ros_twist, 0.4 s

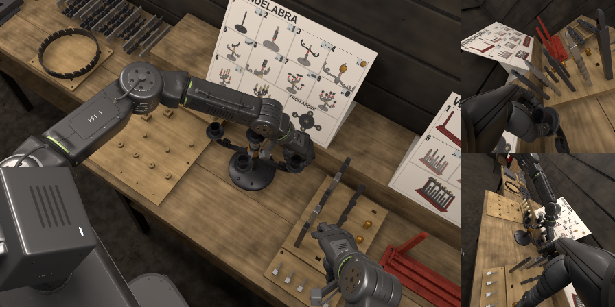R 471 -227 324, 0 0 -100, 44 90 0, 81, tips 13 -10 103, 18 89 104, 3 89 105, -11 90 102, -24 88 86. L 642 20 152, -1 2 -100, -71 71 2, 22, tips 13 -22 104, 20 -57 105, 4 -57 105, -8 -33 50, -18 -33 45. Base. Camera 188 -289 1190, 28 37 -89, 80 -59 1

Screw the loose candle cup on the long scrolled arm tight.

right_twist: {linear: {x: 0.000, y: 0.000, z: 0.000}, angular: {x: 0.00, y: 0.00, z: 0.00}}
right_gripper: {position: 0.081}
right_thumb: {thumb_x: 0.000, thumb_y: 0.000, thumb_z: 0.000}
right_index: {index_x: 0.000, index_y: 0.000, index_z: 0.000}
right_middle: {middle_x: 0.000, middle_y: 0.000, middle_z: 0.000}
right_ring: {ring_x: 0.000, ring_y: 0.000, ring_z: 0.000}
right_little: {little_x: 0.000, little_y: 0.000, little_z: 0.000}
left_twist: {linear: {x: 0.002, y: -0.002, z: 0.001}, angular: {x: 0.00, y: -0.01, z: -1.38}}
left_gripper: {position: 0.007}
left_thumb: {thumb_x: -0.003, thumb_y: 0.020, thumb_z: 0.009}
left_index: {index_x: 0.001, index_y: -0.013, index_z: 0.006}
left_middle: {middle_x: 0.002, middle_y: -0.014, middle_z: 0.006}
left_ring: {ring_x: 0.000, ring_y: -0.001, ring_z: -0.003}
left_little: {little_x: -0.001, little_y: -0.003, little_z: -0.002}
cmd_vel: {linear: {x: 0.000, y: 0.000}, angular: {z: 0.000}}
